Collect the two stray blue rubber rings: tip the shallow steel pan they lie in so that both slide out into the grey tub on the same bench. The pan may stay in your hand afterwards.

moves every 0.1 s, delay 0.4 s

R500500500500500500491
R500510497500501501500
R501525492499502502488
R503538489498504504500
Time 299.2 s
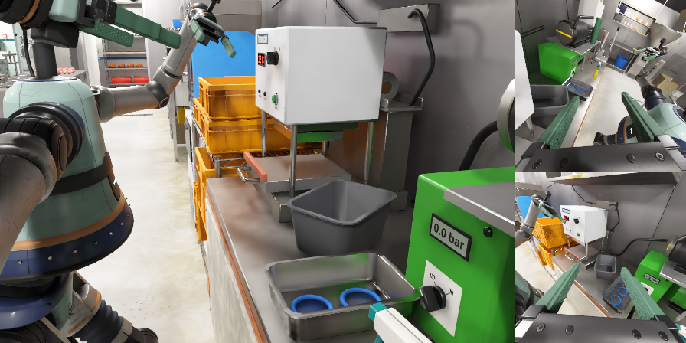C518 R466501390555529578581502442080e430553329 L477503514529535411420457458080e420542578

R506546488498505505491
R510549489498506505500
R514549490497506506490e486536514
R518548492496506507500
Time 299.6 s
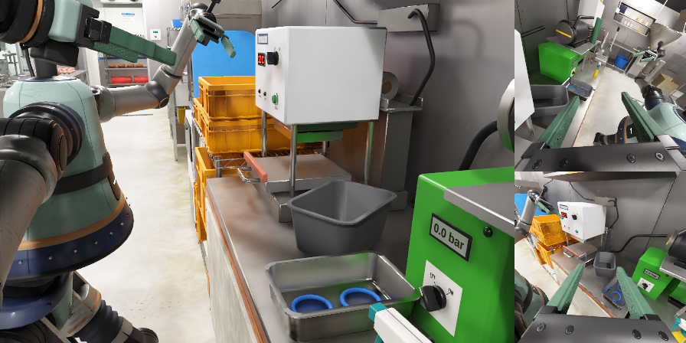C518 R466508388557531576580503440062e429557330 L477503514529535411420457458080e420542578

R522549493496507507500
R525547496497508506500
R528544498497508507500
R531542500496508507500
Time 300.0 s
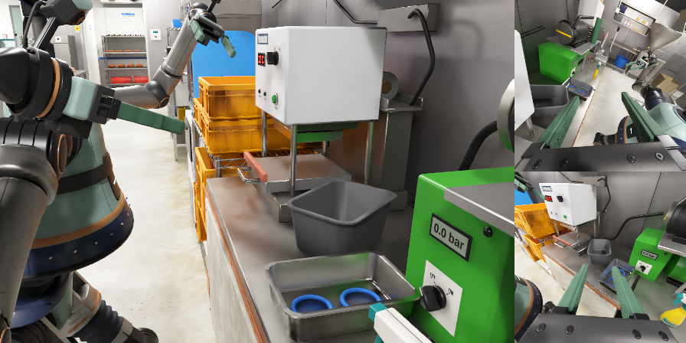C518 R472529383560538570574507433044e425574335 L477503514529535411420457458080e420542578

R534541502496508507500
R535539504496509507500
R536537505496509508500
R538535506496509508500
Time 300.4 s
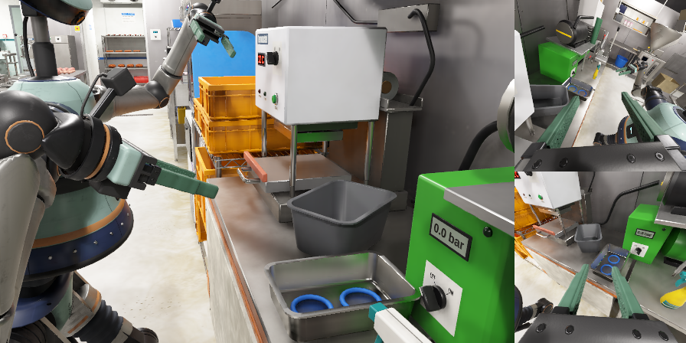C518 R483549382563548561565511425044e418586342 L477503514529535411420457458080e420542578

R539534507497509508500
R539535508496510508500
R538534509496511508500
R536533508496511508500
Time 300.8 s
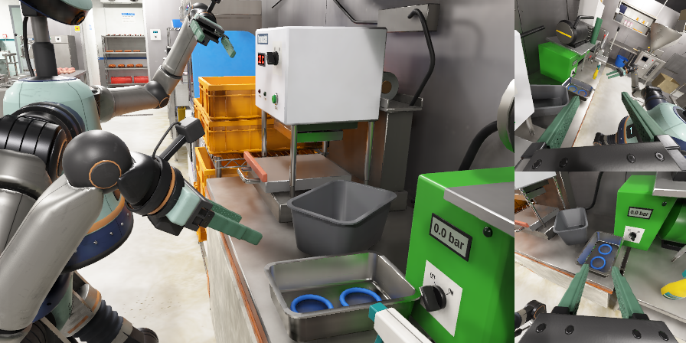C518 R499566384563559551554514417044e416587343 L477503514529535411420457458080e420542578

R533534508496511508500
R526533506496510508500
R519529503497510508500
R511519500498507505500
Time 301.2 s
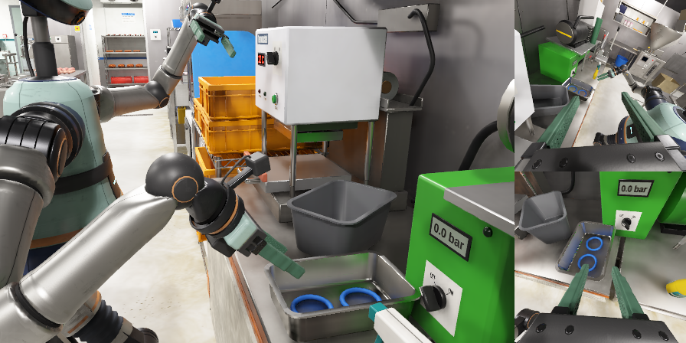C518 R515582388561569538539515409044e423579338 L477503514529535411420457457080e420542578

R505507499
R501501500500501500500
hold
hold
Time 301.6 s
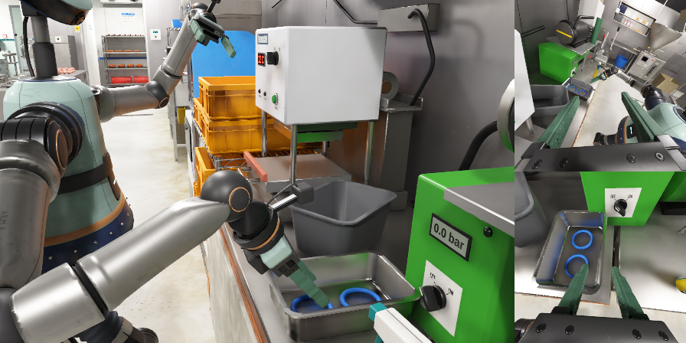C518 R525596391556578526524514404044e435570336 L477503514529535411420457457080e420542578

R505506503
R512515509500501500500
R517521512
R519525511
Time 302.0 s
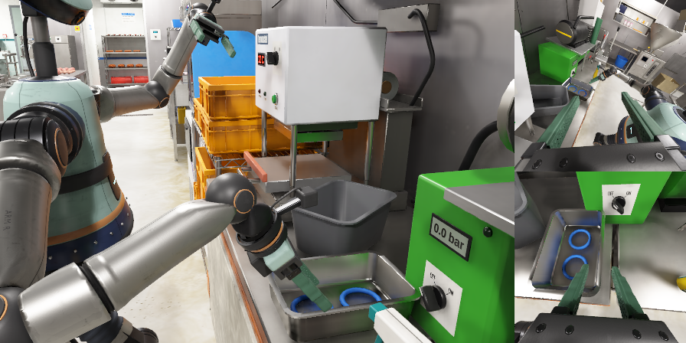C518 R526597391557579524523513404044e436570336 L477503514529535411420457458080e420542578

R517524509
R515521507
R513517505
R510515504
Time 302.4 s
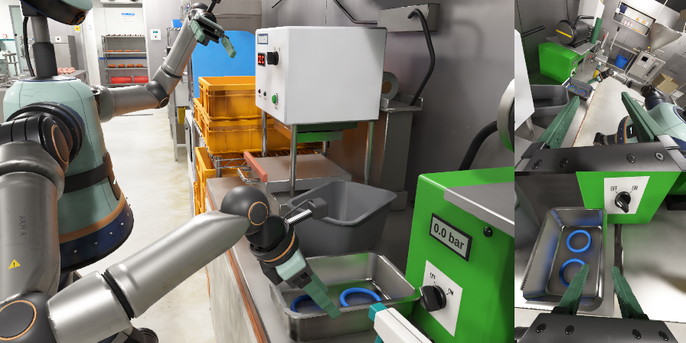C518 R531604395557579524522513403044e440574340 L477503514529535411420457458080e420542578

R506510503
R503504501
hold
R500500500500500500460
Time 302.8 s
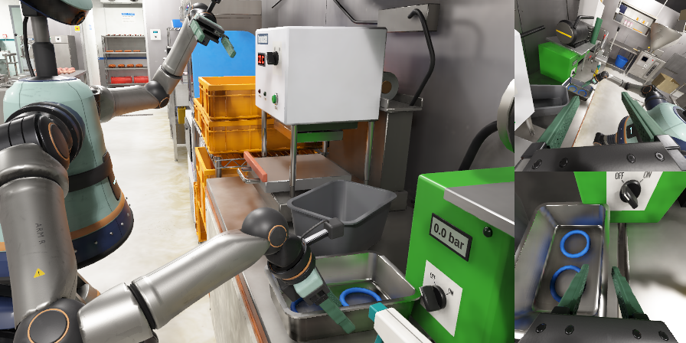C518 R538612398557579524522513403044e444580346 L477503514529535411420457458080e420542578

R500500500500500500460
R500500500500500500460
R500500500500500500466
hold
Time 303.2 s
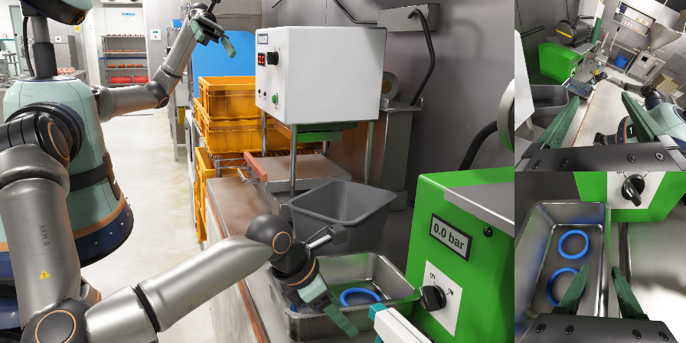C518 R539614398557579524522513403044e445582347 L477503514529535411420457458080e420542578

hold
hold
hold
hold
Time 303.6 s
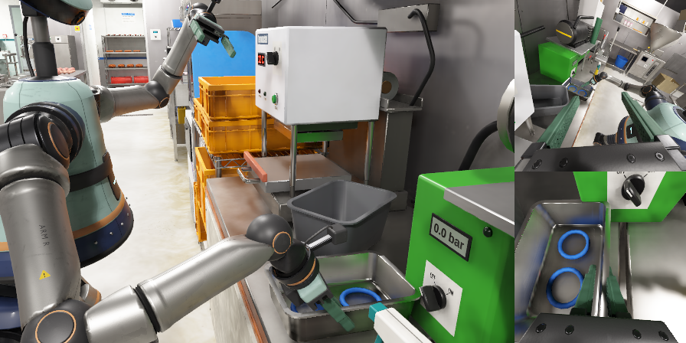C518 R539614398557579524522513403012e445582347 L477503514529535411420457458080e420542578

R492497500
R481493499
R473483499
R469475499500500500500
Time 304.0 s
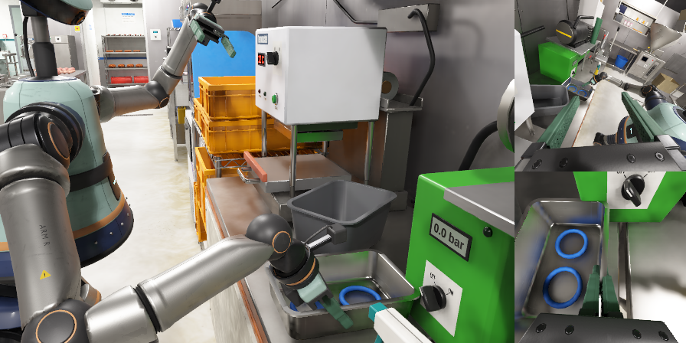C518 R539614398557579523522512403003e445582347 L477503514529535411420457458080e420542578

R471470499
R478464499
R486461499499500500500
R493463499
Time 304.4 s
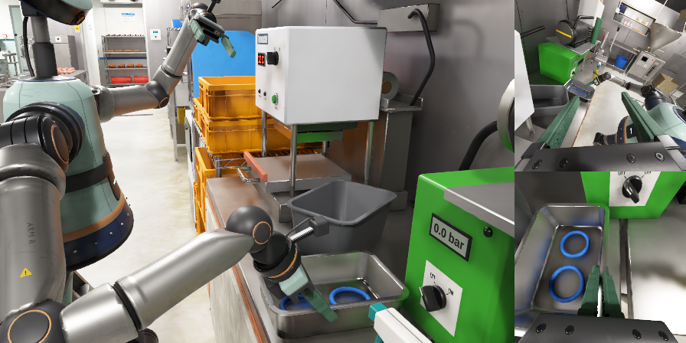C518 R530610398557579523522513403005e441579343 L477503514529535411420457458080e420542578

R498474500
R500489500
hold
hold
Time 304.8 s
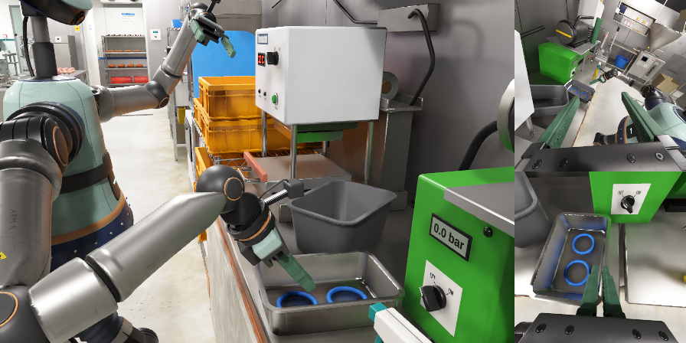C518 R522594397558579522522511403007e438570337 L477503514529535411420457458080e420542578

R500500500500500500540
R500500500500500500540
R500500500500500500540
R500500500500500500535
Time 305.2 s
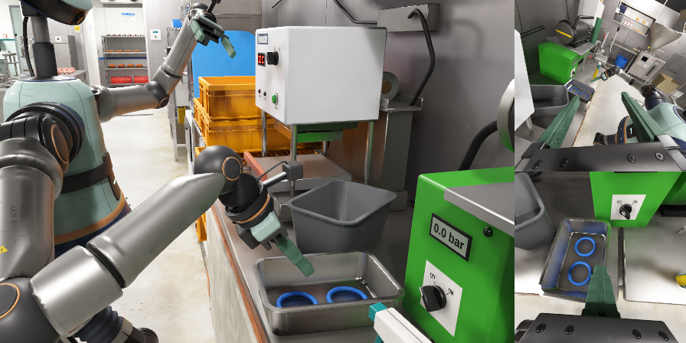C518 R521589397557579522522511403000e440567336 L477503514529535411420457458080e420542578

hold
hold
hold
hold
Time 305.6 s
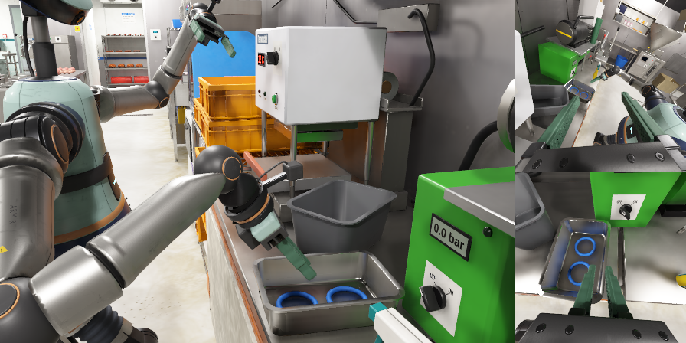C518 R521589397557579522522511403023e440567336 L477503514529535411420457458080e420542578

hold
R504509499500502503500
R508523498499504506500
R514534500499503507500
R519538503499502504500
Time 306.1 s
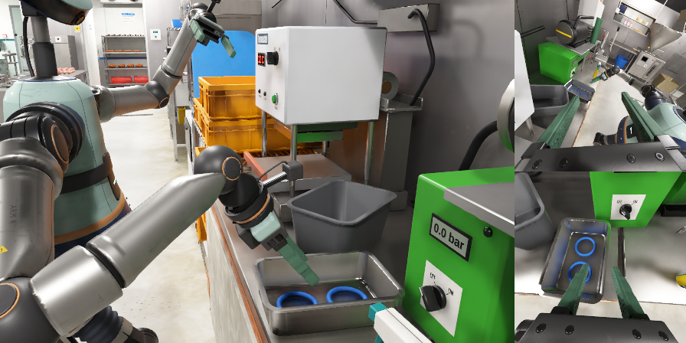C518 R521589397557579522522511403044e440567336 L477503514529535411420457458080e420542578

R520536506499501502500
R517531506
R514525505
R512520504
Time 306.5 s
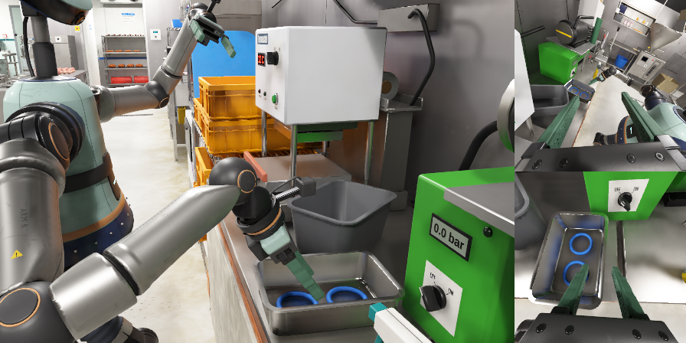C518 R525598397552583519518512402044e443571340 L477503514529535411420457458080e420542578

R508512503
R503505501
hold
R500500500500500500460
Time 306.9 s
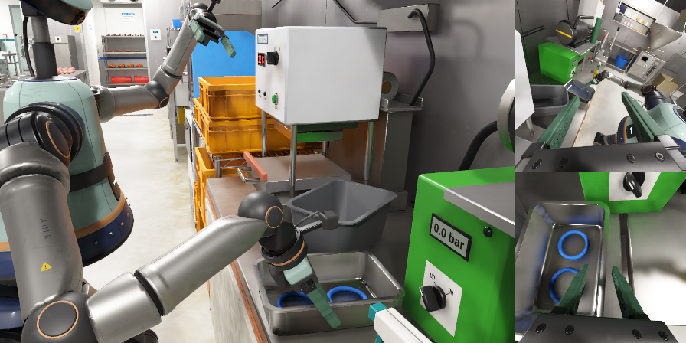C518 R533612399550584518517511402044e447578346 L477503514529535411420457458080e420542578

R500500500500500500460
R500500500500500500460
R500500500500500500466
hold
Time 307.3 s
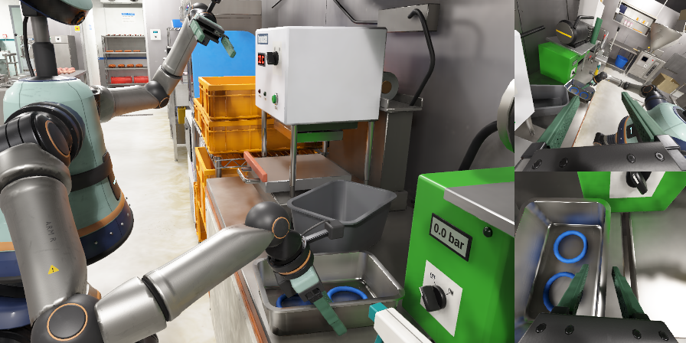C518 R535615400551584518517511402044e448580348 L477503514529535411420457458080e420542578

hold
hold
hold
hold
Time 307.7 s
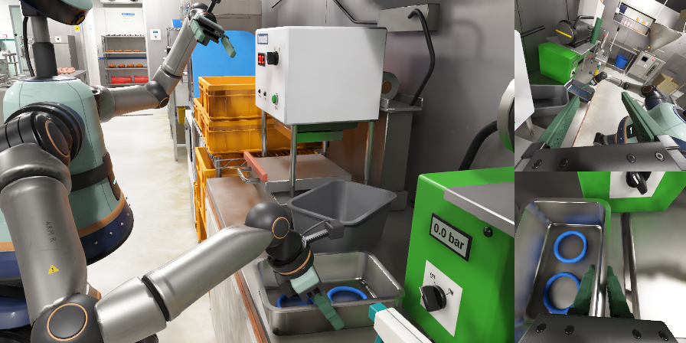C518 R535615400551584518517511402016e448580348 L477503514529535411420457458080e420542578

R494496500
R487490500
R484479500
R485468500
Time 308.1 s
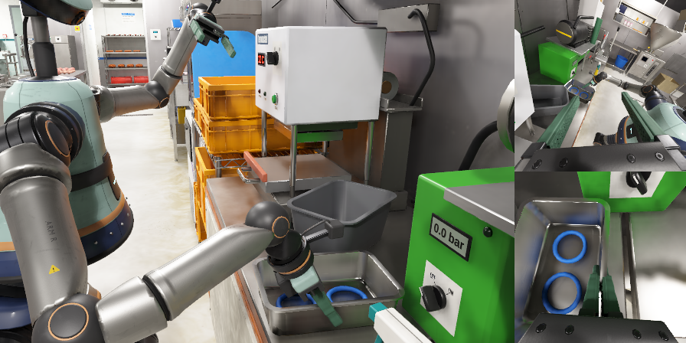C518 R535615400551584518517510402003e448580348 L477503514529535411420457458080e420542578

R488463500
R493461500
R496462500502501499500
R498465500
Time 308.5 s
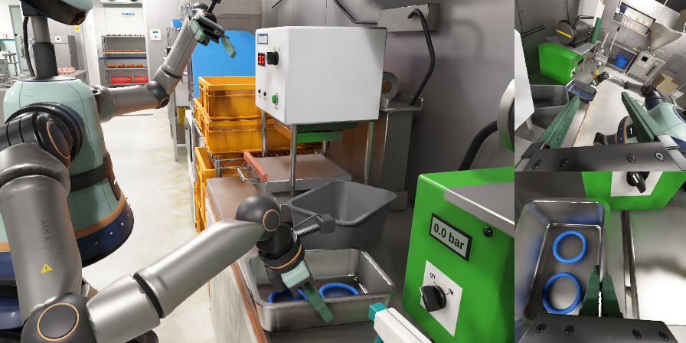C518 R530611400551585517517510402003e446578345 L477503514529535411420457458080e420542578

R499476500
hold
R500497501
hold
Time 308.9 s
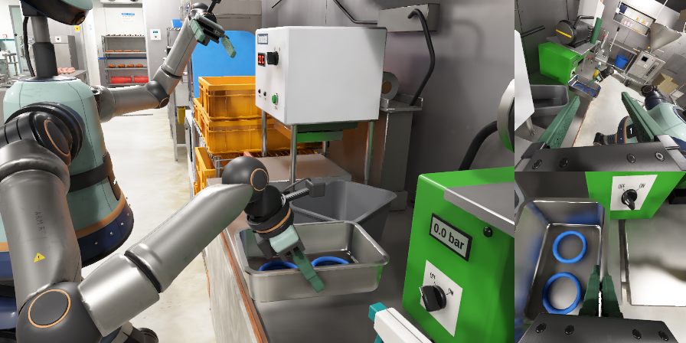C518 R526596399551584517517510402003e448572343 L477503514529535411420457458080e420542578

hold
R501488502502498500500
R503474505503496500500
R507465514502494500500
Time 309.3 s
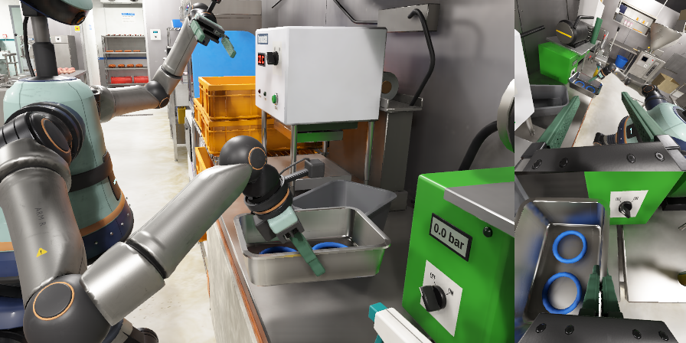C518 R526590399551584517516510402003e450570343 L477503514529535411420457458080e420542578

R511464524500491499500
R516466533498488498500
R520470536496487497500
R522472538493487496500
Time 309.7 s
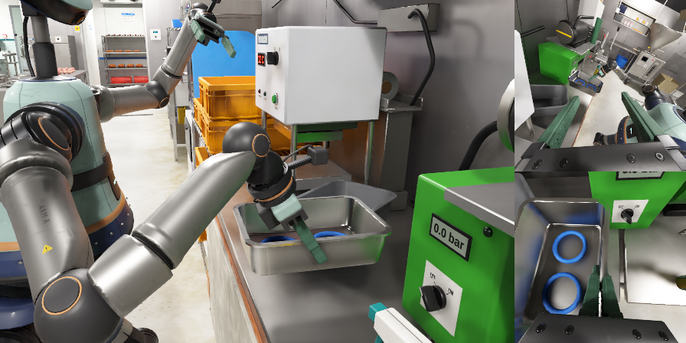C518 R527583401550584520521511403003e452569344 L477503514529535411420457458080e420542578

R523475539492488495500
R524478540492488494500
R525482540492489493500
R527483540491489492500
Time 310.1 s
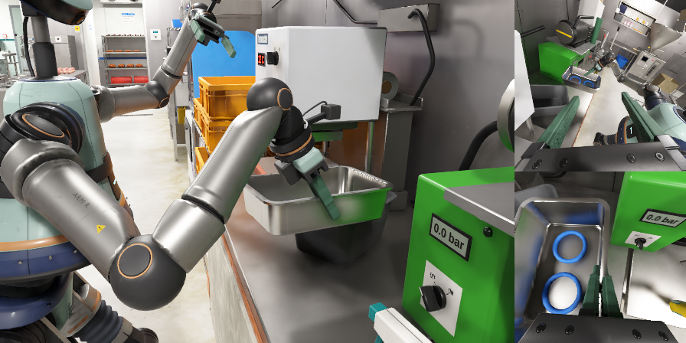C518 R534570415548585523538503408003e468565357 L477503514529535411420457458080e420542578

R527485540491490492500
R528486539492491492500
R529487539492491492500
R529488538492492492500
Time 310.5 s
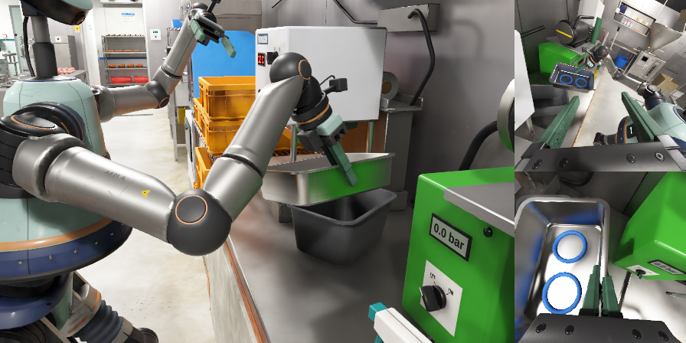C518 R546562432552584517554484417003e481557374 L477503514529535411420457457080e420541578

R528489536493493492500
R526491531494494492500
R523492527494495492500
R516494518496497495500
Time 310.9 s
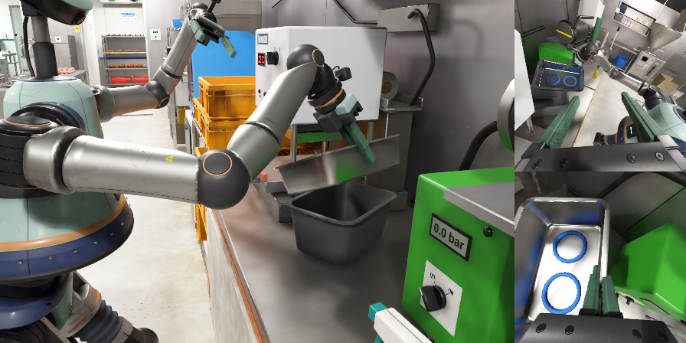C518 R558557450559580512561465429003e487548391 L477503514529535411420457458080e420542578

R506496508
hold
hold
R500498500501500499500
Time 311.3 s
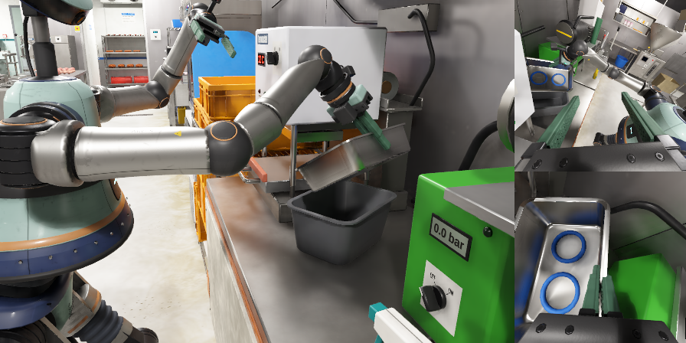C518 R569554463567574508562450439003e487540406 L477503514529535411420457458080e420542578

R500495501497499496500
R501491501493499493500
R501488501491498490500
R500487502490497488500e501493494
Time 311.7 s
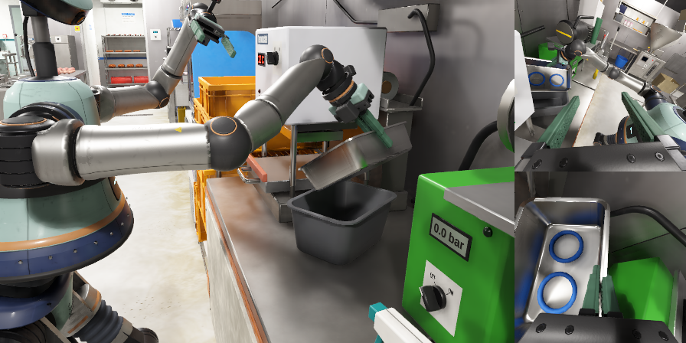C518 R570553464568573508562449440003e487539409 L477503514529535411420457458080e420542578

R499489502489498488500e500488492
R498490503489498487500e501489496
R498492505489497487500e500491495
R497493504489497487500e500490496
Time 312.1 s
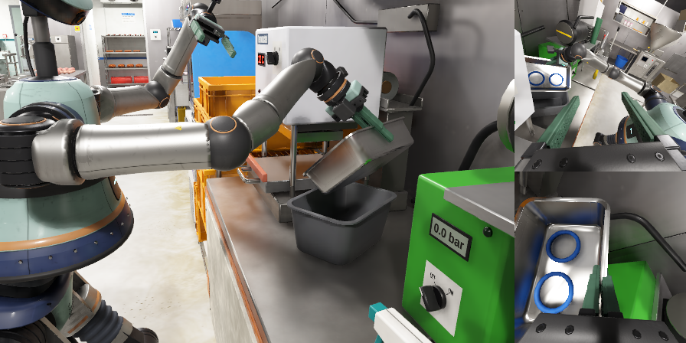C518 R571550464577564502555435448003e487539409 L477503514529535411420457458080e420542578

R496494504489498487500e500491500
R495496507489498487500e499492501
R493496508489497487500e499489502
R492495508488497487500e499489506
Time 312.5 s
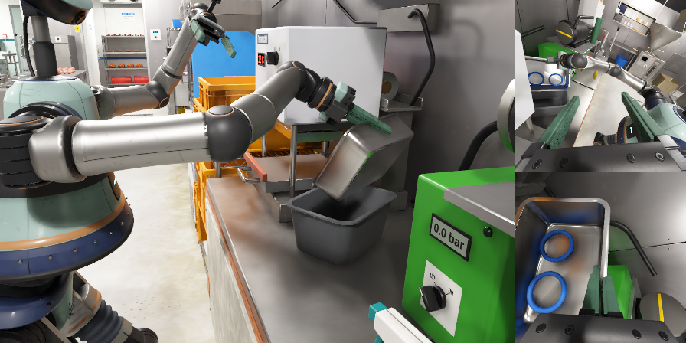C518 R570547466588546494541417463003e487535406 L477503514529535411420457458080e420541578

R490493509489498486500e498489508
R487492512489498486500e497488511
R484493514489498486500e496488514
R482494515489498486500e495488517
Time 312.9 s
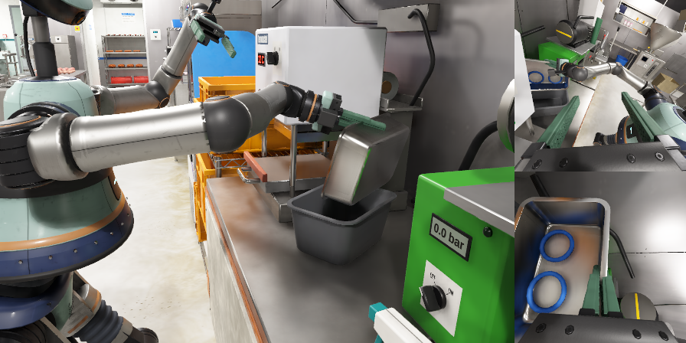C518 R568546468596526491524405480003e487531406 L477503514529535411420457458080e420542578

R480496515489498486500e493486521
R480497515490498486500e491485524
R482499514491498487500e490487524
R485500511492498489500e491492523
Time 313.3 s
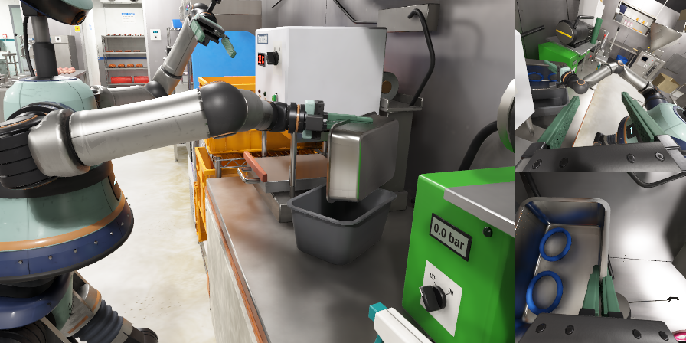C518 R562543474600503491503400498003e485526410 L477503514529535411420457458080e420542578

R491499506495499493500e495497513
Re498500506
hold
hold
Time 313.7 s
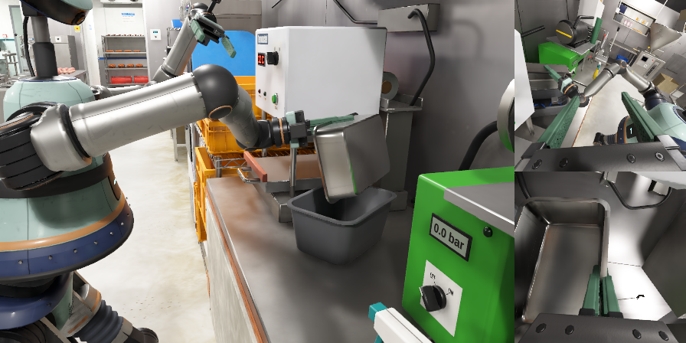C518 R554543480598482496482402512003e482520420 L477503514529535411420457458080e420541578

R497496497503500504500
R494493494507500509500
R492491492509500512500
R491494492510500513500
R491496492511499514500
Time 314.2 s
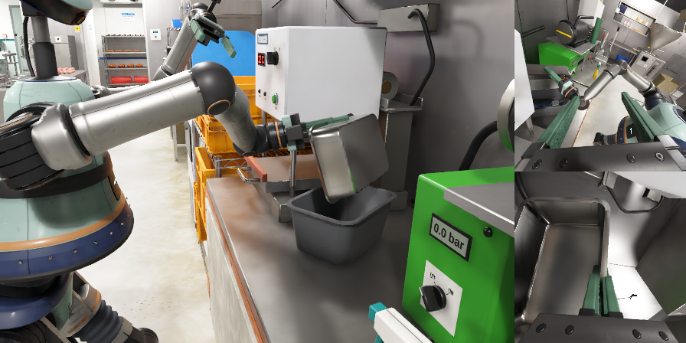C518 R553543481598478497479403515003e480519423 L477503514529535411420457458080e420542578

R491497492511499514500
R490499492511500514500
R489502493511500514500
R489502494510499514500
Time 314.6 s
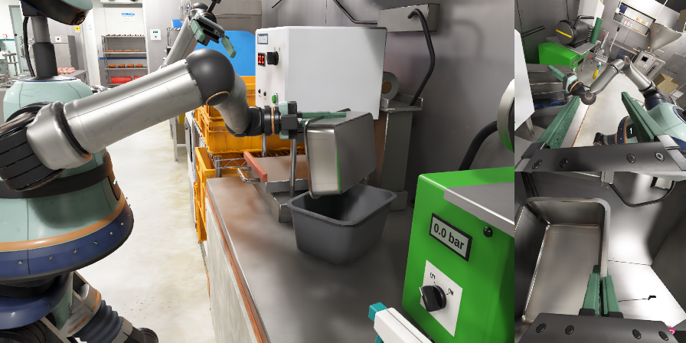C518 R550541478600498495498400502003e481513416 L477503514529535411420457458080e420542578

R489500493510500514500
R489500493511500515500
R488501495511499515500
R487503495511499515500
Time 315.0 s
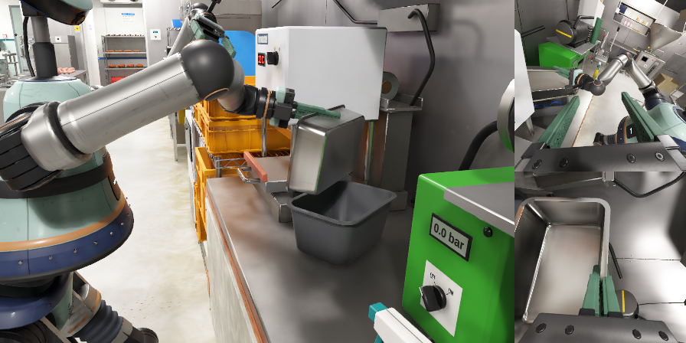C518 R545542475597522498522404485003e481510407 L477503514529535411420457458080e420542578

R486504495510500514500
R485507496510500515500
R485508497511500515500
R485510497511500515500
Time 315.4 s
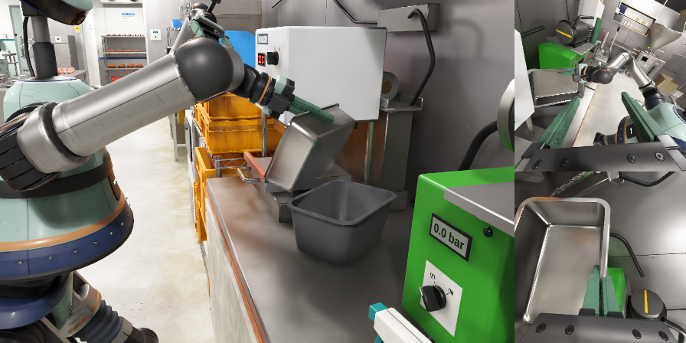C518 R540543472589545505544415471003e481510398 L477503514529535411420457458080e420542578

R484512497511499516500e500506483
R482514498511499516500
R481515498511500516500
R481518498510500516500
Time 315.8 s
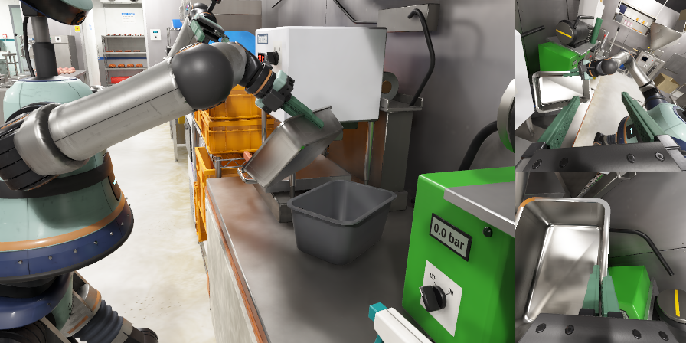C518 R534546470577563513562433460003e481512391 L477503514529535411420457458080e420542578

R480519500510500516500
R480519500510500516500
R480518500510499515500
R481517501509499513500
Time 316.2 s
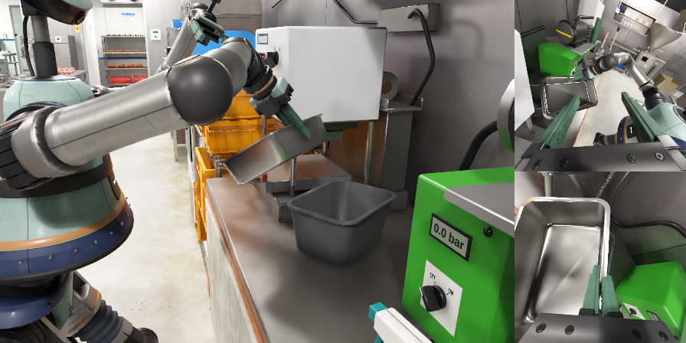C518 R526552469559576525576457451003e482516383 L477503514529535411420457458080e420541578

R485514501507500511500
R491508501504500507500
R497502500502500503500
hold
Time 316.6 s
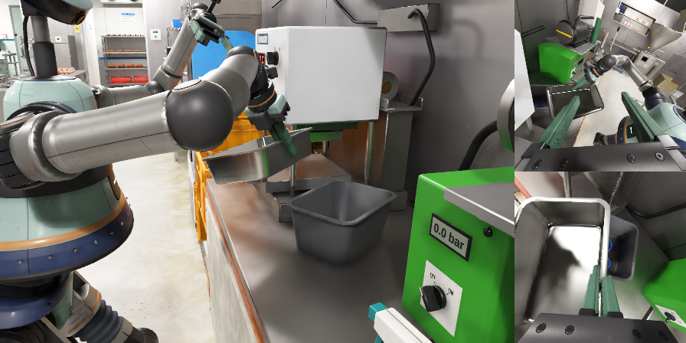C518 R518561469540584538584483448003e482523377 L477503514529535411420457458080e420541578

hold
hold
hold
R499498500
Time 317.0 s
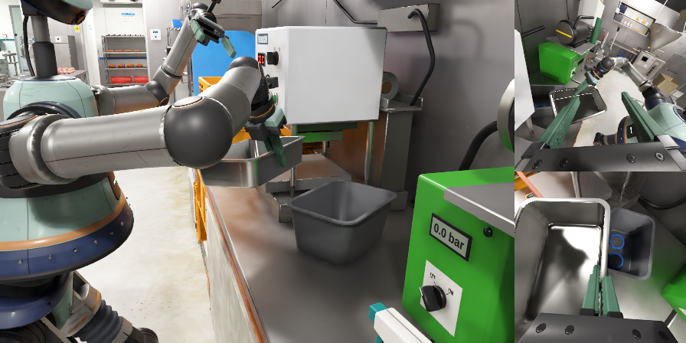C518 R514566469532585543585495447003e482527374 L477503514529535411420457458080e420541578

R499498500502500501500
hold
hold
hold
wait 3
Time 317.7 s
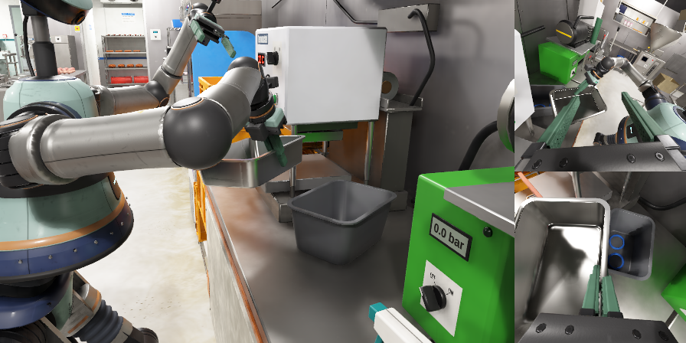C518 R514566469532584543585495447003e482527374 L477503514529535411420457458080e420541578

hold
hold
hold
hold
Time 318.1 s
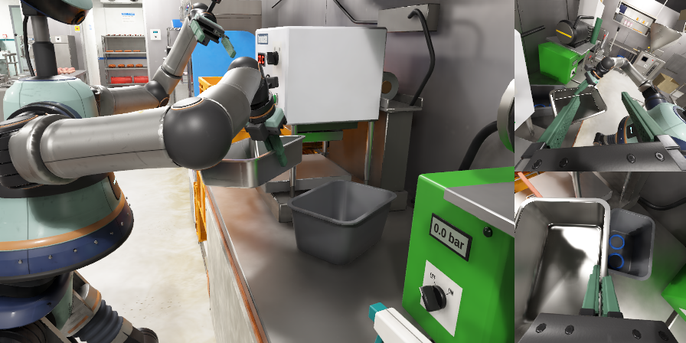C518 R514566469532584543585495447003e482527374 L477503514529535411420457458080e420541578

hold
hold
hold
hold
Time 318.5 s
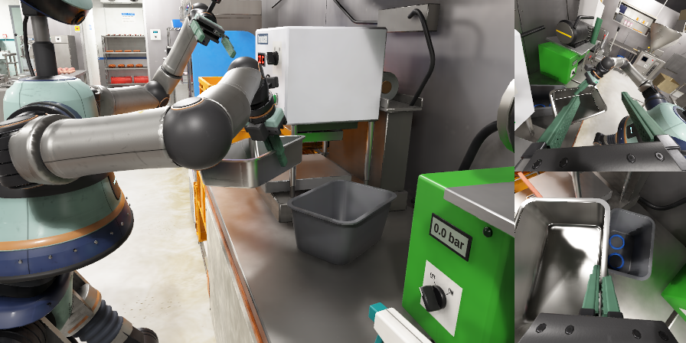C518 R514566469532584543585495447003e482527374 L477503514529535411420457458080e420541578

done
